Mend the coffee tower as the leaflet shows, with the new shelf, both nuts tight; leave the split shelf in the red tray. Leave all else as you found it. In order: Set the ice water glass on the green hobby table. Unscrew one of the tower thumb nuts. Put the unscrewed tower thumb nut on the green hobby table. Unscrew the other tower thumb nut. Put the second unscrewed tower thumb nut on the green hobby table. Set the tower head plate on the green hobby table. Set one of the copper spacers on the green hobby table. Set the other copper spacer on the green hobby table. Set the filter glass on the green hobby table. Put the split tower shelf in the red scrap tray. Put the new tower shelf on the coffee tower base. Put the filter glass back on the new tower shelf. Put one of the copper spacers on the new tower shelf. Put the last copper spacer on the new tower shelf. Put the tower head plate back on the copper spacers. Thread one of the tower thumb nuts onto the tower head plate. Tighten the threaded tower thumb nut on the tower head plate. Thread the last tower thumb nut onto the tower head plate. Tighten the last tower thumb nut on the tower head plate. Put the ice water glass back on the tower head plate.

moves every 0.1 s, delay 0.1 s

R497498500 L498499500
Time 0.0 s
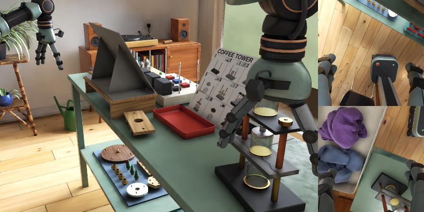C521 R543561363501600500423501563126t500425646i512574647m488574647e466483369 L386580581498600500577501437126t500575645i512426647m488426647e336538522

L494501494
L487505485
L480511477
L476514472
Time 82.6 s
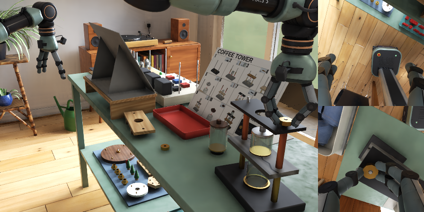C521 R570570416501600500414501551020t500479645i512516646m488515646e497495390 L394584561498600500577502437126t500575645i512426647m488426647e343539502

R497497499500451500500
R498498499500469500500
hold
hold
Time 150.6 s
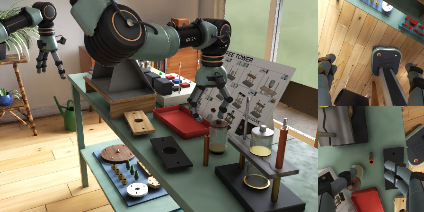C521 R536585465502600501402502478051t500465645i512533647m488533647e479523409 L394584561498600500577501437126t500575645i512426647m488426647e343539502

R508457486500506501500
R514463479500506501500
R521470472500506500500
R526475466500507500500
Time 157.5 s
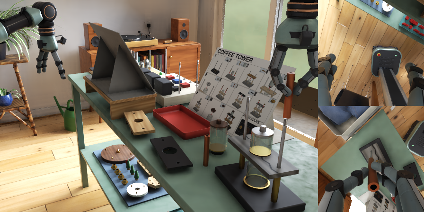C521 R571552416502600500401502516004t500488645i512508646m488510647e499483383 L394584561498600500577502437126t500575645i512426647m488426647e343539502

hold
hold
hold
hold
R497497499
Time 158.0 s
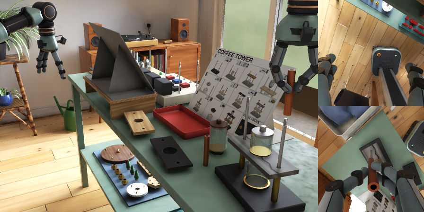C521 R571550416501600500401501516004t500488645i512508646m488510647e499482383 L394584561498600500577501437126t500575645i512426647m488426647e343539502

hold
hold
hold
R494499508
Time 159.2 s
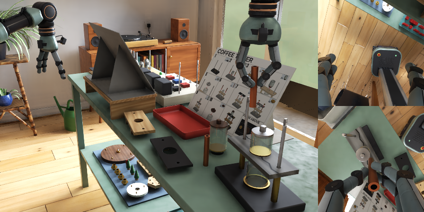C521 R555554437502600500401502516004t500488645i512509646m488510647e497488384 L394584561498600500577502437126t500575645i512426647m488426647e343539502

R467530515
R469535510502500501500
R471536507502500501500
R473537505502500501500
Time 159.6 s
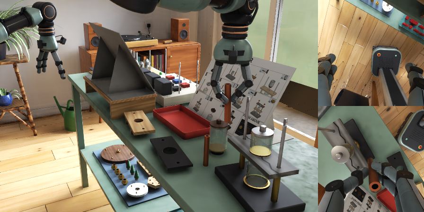C521 R542568443501600501401500516004t500488645i512509646m488510647e492496383 L394584561498600500577502437126t500575645i512426647m488426647e343539502

R474538505502500501500
R476539503
R478541502501500500500
R480541500
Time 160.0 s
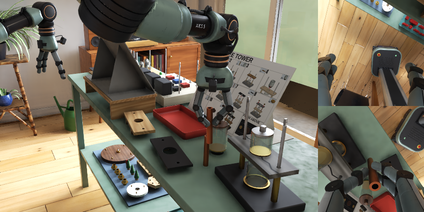C521 R532585444499600503401499517004t500488645i512509646m488510647e483507384 L394584561498600500577502437126t500575645i512426647m488426647e343539502

R484539499
R491537499
R497534500t500510496i500495498m500488494
R500527501
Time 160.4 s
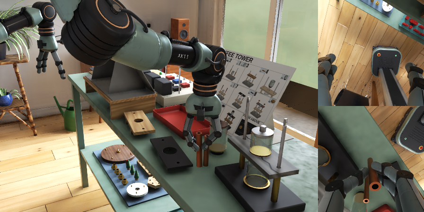C521 R527602444499600504401498516004t500488645i512509646m488510647e475518389 L394584561498600500577502437126t500575645i512426647m488426647e343539502

R500520501
R499512500
R498507500
R497506500
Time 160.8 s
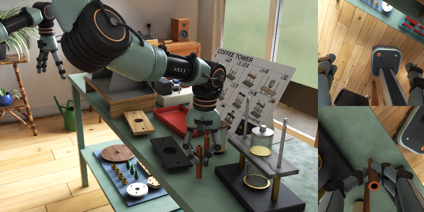C521 R527610445499600504401498516004t500488645i512509646m488510647e472523395 L394584561498600500577501437126t500575645i512426647m488426647e343539502

R498506499
R499504500
R499503500
hold
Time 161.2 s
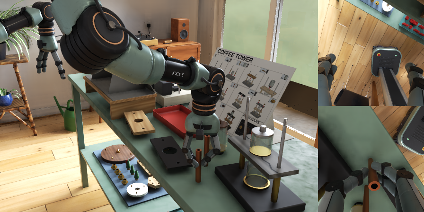C521 R527613444499600504401499516004t500488645i512509646m488510647e471524396 L394584561498600500577501437126t500575645i512426647m488426647e343539502

hold
hold
hold
hold
R500499500
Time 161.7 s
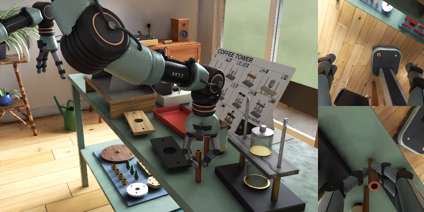C521 R527614444499600504401499516004t500488645i512509646m488510647e471524397 L394584561498600500577501437126t500575645i512426647m488426647e343539502

hold
hold
hold
R499499500t500505498i500497499m500494498
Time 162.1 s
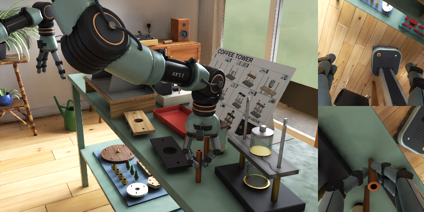C521 R527614445499600504401499516004t500488645i512509646m488510647e471524397 L394584561498600500577501437126t500575645i512426647m488426647e343539502

Rt500500501i500499500m500499500
Rt500498500i500502500m500501500
Rt500498500i500503500m500502500
Rt500499499
hold
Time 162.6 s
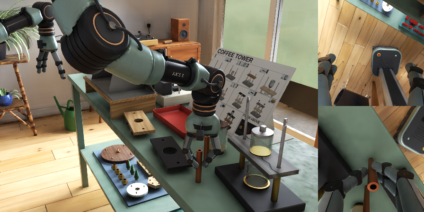C521 R527614445499600504401499516009t500486646i512510646m488512647e471524397 L394584561498600500577501437126t500575645i512426647m488426647e343539502

Rt500495499i500507500m500507499
Rt500495500m500508499
Rt500497500m500506499
Rm500502500
Rt500495500i500506500m500504500
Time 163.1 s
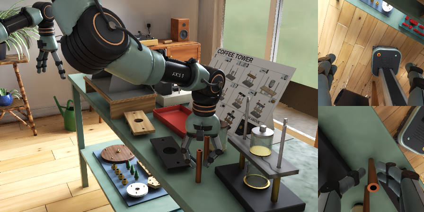C521 R527614445499600504401499516019t500481645i512517646m488518646e471524397 L394584561498600500577501437126t500575645i512426647m488426647e343539502

hold
hold
hold
Rt500492500i500508500m500508500
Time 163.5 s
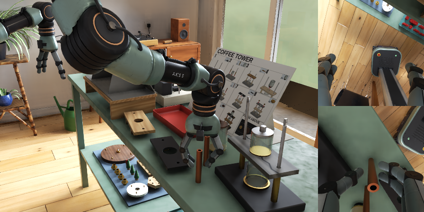C521 R527614445499600504401499516029t500477645i512522646m488522646e471524397 L394584561498600500577501437126t500575645i512426647m488426647e343539502

Rm500508500
hold
Rt500497500
hold
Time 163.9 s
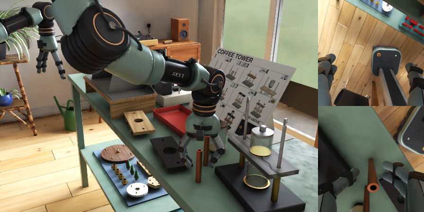C521 R527614445499600504401499516044t500469645i512530646m488530646e471524397 L394584561498600500577501437126t500575645i512426647m488426647e343539502

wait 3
R499491500t500499500i500501500m500501500
R499483500499500499500t500498500i500502500m500502500
R500475500498501499500
R501469500498501499500t500497500i500503500m500503500
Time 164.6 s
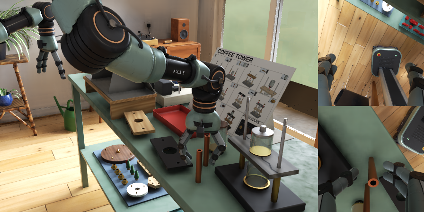C521 R528611445500600503401499516046t500468645i512531646m488531646e472523395 L394584561498600500577501437126t500575645i512426647m488426647e343539502

R502466499498501499500i500503500
R505465498498501499500t500496500i500505500m500505500
R513463496499502500500t500496500i500505500m500505500
R520460495500502500500t500496500
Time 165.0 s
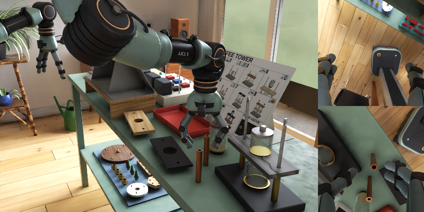C521 R529597444502600500402502518052t500465645i512534646m488534646e476518389 L394584561498600500577501437126t500575645i512426647m488426647e343539502

R525460495500502500500t500494500i500505500m500506500
R526464494500502500500t500496500m500504500
R530470491500503500500t500493500i500507500m500507500
R534475489500503500500t500496500i500504500m500504500
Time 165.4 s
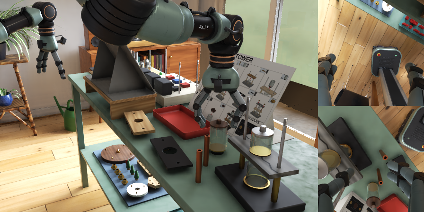C521 R539582442502600500402502521063t500459645i512539646m488540646e485507386 L394584561498600500577501437126t500575645i512426647m488426647e343539502

R534481488t500493500i500507500m500507500
R533486489500502500500t500497500i500504500m500503500
R529495491t500496500i500505500m500504500
R525502493t500497500m500503500
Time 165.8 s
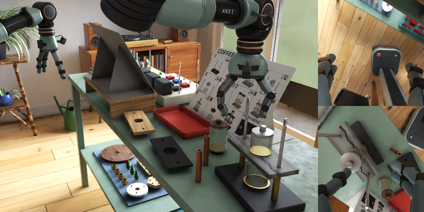C521 R554573438501600500403501525076t500453645i512546646m488546646e491503390 L394584561498600500577501437126t500575645i512426647m488426647e343539502

R520507494
R516510495
R509517496
R503522498t500501500i500499500m500499500
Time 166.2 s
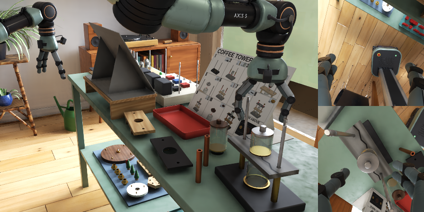C521 R564576435501600500403501525081t500450645i512548646m488548646e494506400 L394584561498600500577502437126t500575645i512426647m488426647e343539502

R499523499
R499519499t500502500
R498513499t500505500i500497500m500497500
R498507500t500501500i500498500m500499500
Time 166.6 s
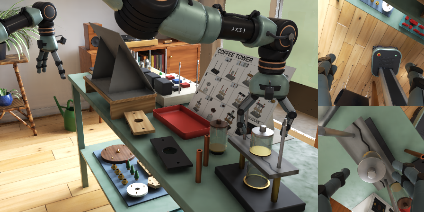C521 R565586435501600500403501525080t500451645i512548646m488548646e494509405 L394584561498600500577502437126t500575645i512426647m488426647e343539502

Rt500503500i500496500m500496500
Rt500499500i500500501m500500501
Ri500501500
Rm500501500
R499499499t500503501i500496500m500496500
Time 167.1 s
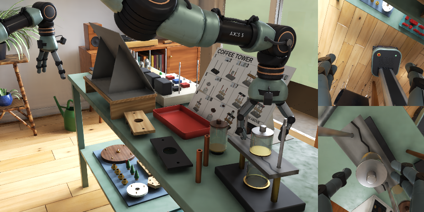C521 R565588435501600500403501525076t500453645i512546647m488546647e493510406 L394584561498600500577502437126t500575645i512426647m488426647e343539502

R499502499t500505500i500495500
R499505500m500496500
Rt500504500i500497500m500497500
R498500500t500501500i500499500
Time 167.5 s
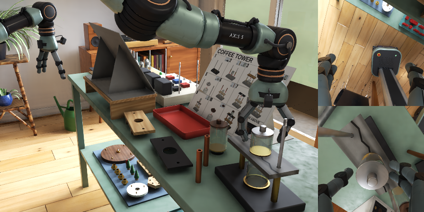C521 R565590435501600500403501525068t500457645i512542647m488542647e494510407 L394584561498600500577501437126t500575645i512426647m488426647e343539502

hold
Rt500505500i500495500m500495500
Rt500505500
Rt500505500i500495500m500495500
Rt500505500i500495500m500495500
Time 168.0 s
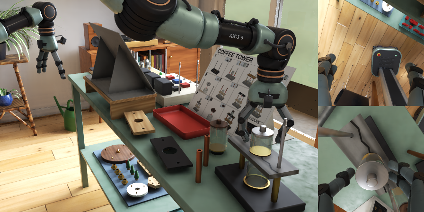C521 R565590435501600500403501525060t500462646i512538647m488538647e493510408 L394584561498600500577501437126t500575645i512426647m488426647e343539502

Rt500505500i500495500m500495500
Rt500505500i500495500m500495500
Rt500505500i500495500m500494500
Rt500500499i500499500m500498500
Rt500506499i500495499m500495499
Rt500513497i500491498m500491498
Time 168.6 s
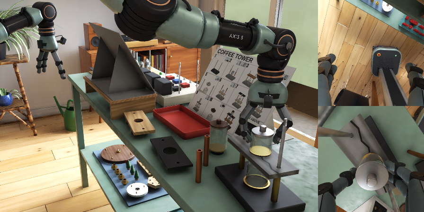C521 R565590435501600500403501525047t500468645i512532647m488532647e493510408 L394584561498600500577502437126t500575645i512426647m488426647e343539502

Rt500518496i500487497m500487497
hold
Rt500518495i500486497m500486497
Rt500517495
hold
R498498500
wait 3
R498496500
R498494500
R499491500
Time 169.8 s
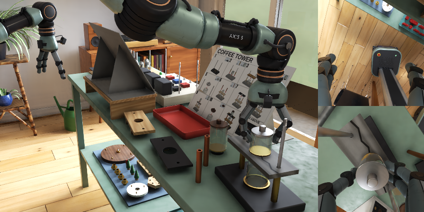C521 R565590435501600500403501525046t500469645i512532647m488531647e493510407 L394584561498600500577502437126t500575645i512426647m488426647e343539502

R499489500
R498488500
R497488500
R498488500
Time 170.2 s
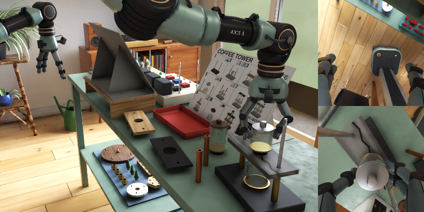C521 R565586435502600500403502525046t500469645i512532647m488531647e493509405 L394584561498600500577502437126t500575645i512426647m488426647e343539502

R499488500
R499490500
R499493500
R498495500
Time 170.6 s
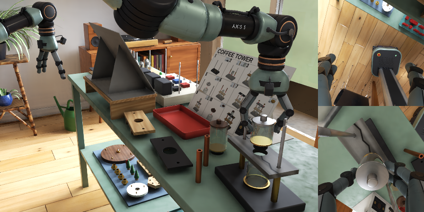C521 R565582435502600500403502525046t500469645i512532647m488531647e494508403 L394584561498600500577502437126t500575645i512426647m488426647e343539502

hold
R498498500
hold
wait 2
R491497499
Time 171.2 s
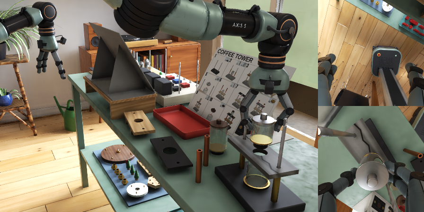C521 R565582435501600500403501525046t500469645i512532647m488531647e494508403 L394584561498600500577502437126t500575645i512426647m488426647e343539502

R483496497
R473496495
R465497496
R461503495
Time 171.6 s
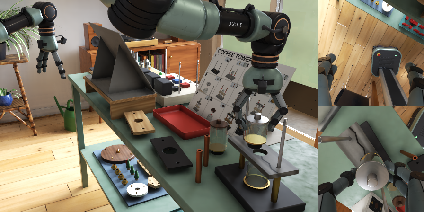C521 R559581434502600500403502525046t500469645i512532647m488531647e491507395 L394584561498600500577501437126t500575645i512426647m488426647e343539502

R463509494
R468517493
R472523493
R476528493
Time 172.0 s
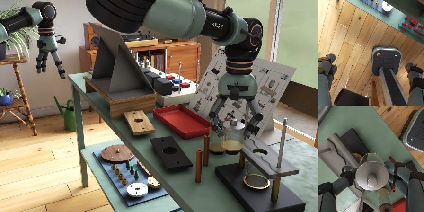C521 R545585431502600500403502525046t500469645i512532647m488531647e486503383 L394584561498600500577501437126t500575645i512426647m488426647e343539502

R479529493
R482530492
R485531492
R491531495
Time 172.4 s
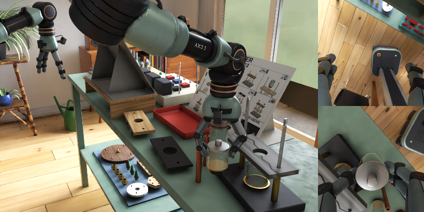C521 R536598428501600500403501525046t500469645i512532647m488531647e480508381 L394584561498600500577502437126t500575645i512426647m488426647e343539502

R496528499
R498521501
R499513501
R499507500
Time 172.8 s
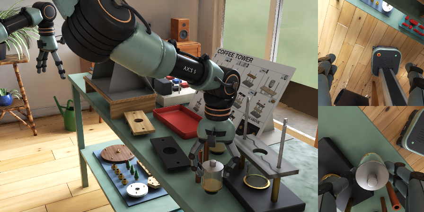C521 R534611427501600500403501525046t500469645i512532647m488531647e475516387 L394584561498600500577502437126t500575645i512426647m488426647e343539502

R498506499
R498505499
R499504500
R499502500
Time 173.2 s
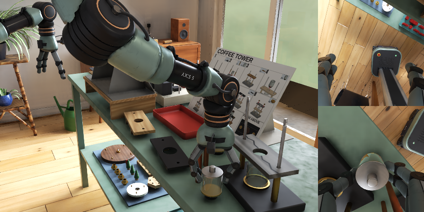C521 R534614427501600500403501525046t500469645i512532647m488531647e475518390 L394584561498600500577502437126t500575645i512426647m488426647e343539502

R499501500
R499500500
hold
hold
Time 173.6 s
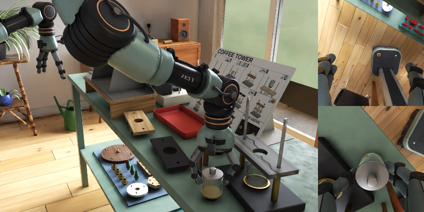C521 R534615427501600500403501525046t500469645i512532646m488531647e475519391 L394584561498600500577501437126t500575645i512426647m488426647e343539502

R499500500t500512497i500489498m500489498
Rt500504499i500496499m500496499
Rt500499500i500501500m500501500
Rt500498500i500502500m500502500
Rt500497500i500503500m500503500
Rt500496500i500504500m500504500
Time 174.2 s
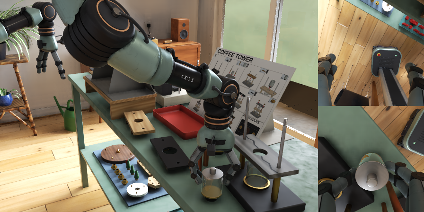C521 R534616427501600500403501525050t500467645i512534646m488533647e475519391 L394584561498600500577501437126t500575645i512426647m488426647e343539502

Rt500488500i500512500m500511500
Ri500509500
hold
Ri500502500
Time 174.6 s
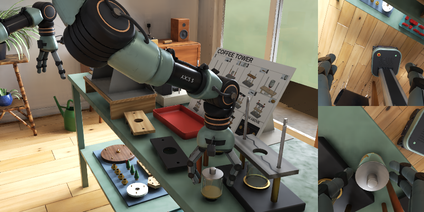C521 R534616427501600500403501525070t500456645i512543647m488542647e474519391 L394584561498600500577501437126t500575645i512426647m488426647e343539502

hold
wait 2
R498493499
R498485499500499500500
R498476499500498500500
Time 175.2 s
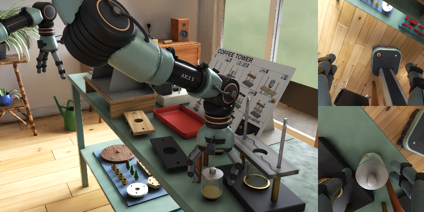C521 R534614427501600500403501525073t500454645i512544647m488544647e475519390 L394584561498600500577501437126t500575645i512426647m488426647e343539502

R499469499500497500500t500499500i500502500m500502500
R501466501500496500500
R505464503500495500500t500496500i500504500m500504500
R510462506500493500500t500495500i500505500m500505500
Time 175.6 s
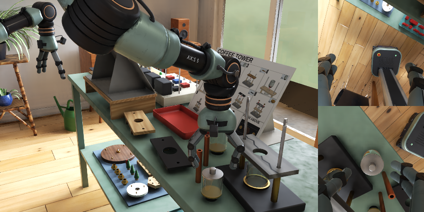C521 R534602427502600500402502520075t500454645i512545647m488545647e477511383 L394584561498600500577501437126t500575645i512426647m488426647e343539502

R513461508501490501500t500496500i500504500m500503500
R515463509501489501500t500494500i500506500m500506500
R518464509500489500500t500497500i500503500m500503500
R522467512500488500500t500493500i500507500m500508500
